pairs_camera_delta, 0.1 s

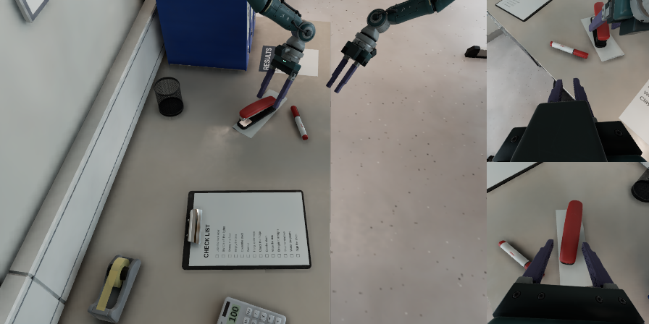R 79 -198 1226, -43 84 33, -70 -54 46, 58. L 287 -239 1228, -52 80 29, -67 -60 44, 22. Camera 926, 0 -59 -81

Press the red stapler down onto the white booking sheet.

R: position x=+3 y=-25 z=-29 rotation rx=+3.9 ry=+2.9 rz=-2.1 | L: position x=+0 y=+0 z=+0
